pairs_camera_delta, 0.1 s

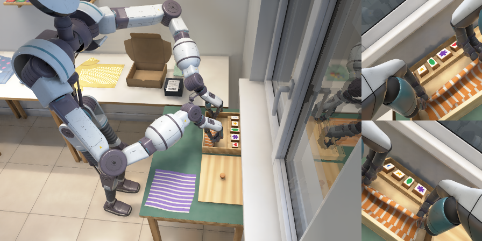R 175 95 1585, 5 69 72, 100 -2 -5, 0, tips 22 55 152, 30 72 154, 6 67 154. L 195 -33 1712, 6 69 72, -98 -9 17, 0, tips 20 -51 152, 30 -65 155, 5 -61 153. Camera 1270, -5 -70 -71

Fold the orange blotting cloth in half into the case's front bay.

R: position x=-8 y=-8 z=-8 grip=+1 thumb thumb_x=+4 thumb_y=+30 thumb_z=-15 index index_x=-1 index_y=-18 index_z=-7 middle middle_x=+1 middle_y=-9 middle_z=-4 | L: position x=-9 y=-9 z=-8 rotation rx=+0.1 ry=-0.1 rz=+0.0 thumb thumb_x=+6 thumb_y=-31 thumb_z=-14 index index_x=-2 index_y=+25 index_z=-11 middle middle_x=+1 middle_y=+8 middle_z=-4
